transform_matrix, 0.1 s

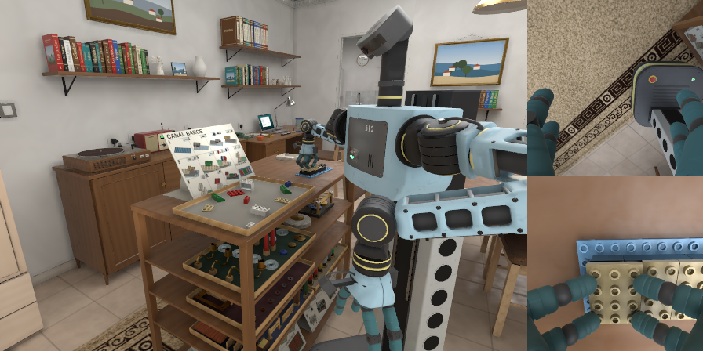R 34 -657 32, 1 -2 -100, -80 -60 0, 27, tips 19 -22 109, 19 22 109, -19 22 109, -19 -21 109. L 283 343 -1, 0 0 -100, 0 -100 0, 112, tips 19 66 131, 19 -66 131, -19 -66 131, -19 66 131. Base. Camera 544 734 421, -19 -94 -27, -98 20 -2
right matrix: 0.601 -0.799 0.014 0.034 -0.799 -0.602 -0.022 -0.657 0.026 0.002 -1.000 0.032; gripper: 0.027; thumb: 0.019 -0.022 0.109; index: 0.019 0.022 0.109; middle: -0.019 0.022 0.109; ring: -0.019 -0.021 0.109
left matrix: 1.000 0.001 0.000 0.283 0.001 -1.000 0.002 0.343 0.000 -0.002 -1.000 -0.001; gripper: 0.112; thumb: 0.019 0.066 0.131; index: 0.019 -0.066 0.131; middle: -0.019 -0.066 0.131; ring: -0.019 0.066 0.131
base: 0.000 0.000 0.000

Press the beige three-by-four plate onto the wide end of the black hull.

right matrix: 0.602 -0.799 0.014 0.033 -0.798 -0.602 -0.022 -0.657 0.026 0.002 -1.000 0.029; gripper: 0.013; thumb: 0.019 -0.020 0.108; index: 0.019 0.018 0.107; middle: -0.019 0.018 0.107; ring: -0.019 -0.016 0.106
left matrix: 1.000 0.001 -0.001 0.283 0.001 -1.000 0.002 0.342 -0.001 -0.002 -1.000 -0.001
